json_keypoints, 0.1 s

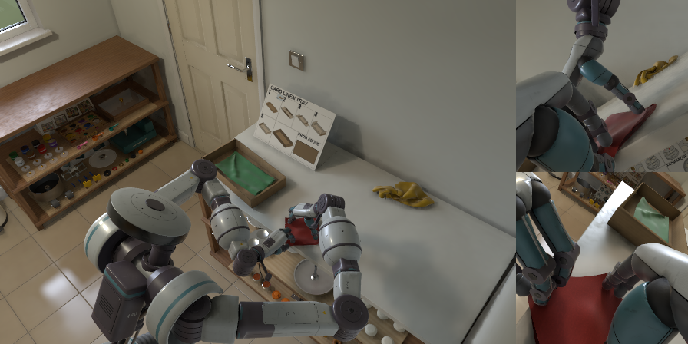R 737 -94 821, 0 0 -100, -3 100 0, 114, tips 22 -9 153, 30 126 155, 6 125 154. L 637 -100 817, 64 2 -77, -77 -3 -64, 10, tips 22 -43 153, 30 -73 155, 6 -73 155. Base. Camera -128 -816 2293, 47 53 -71, 71 -70 -6
{"right": {"points": [736.6, -94.0, 941.2, 738.7, -161.4, 821.3, 734.9, -27.0, 821.1], "thumb": [21.8, -9.2, 152.7], "index": [29.5, 126.0, 154.6], "middle": [5.9, 125.3, 154.3]}, "left": {"points": [560.0, -102.3, 909.8, 625.2, -100.2, 807.9, 648.2, -99.3, 827.1], "thumb": [21.5, -42.9, 153.1], "index": [29.8, -73.2, 154.5], "middle": [5.8, -73.3, 154.7]}, "base": [0.0, 0.0, 0.000]}

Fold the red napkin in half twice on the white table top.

{"right": {"points": [736.9, -93.8, 939.4, 738.7, -161.7, 820.0, 734.9, -28.2, 818.7], "thumb": [21.7, -10.0, 152.6], "index": [29.0, 125.2, 155.1], "middle": [5.0, 124.8, 154.6]}, "left": {"points": [557.8, -102.7, 902.2, 626.9, -100.0, 803.2, 647.3, -99.3, 821.2], "thumb": [21.5, -45.9, 152.6], "index": [29.8, -71.2, 154.0], "middle": [5.8, -71.8, 154.2]}, "base": [-0.1, 0.0, 0.000]}
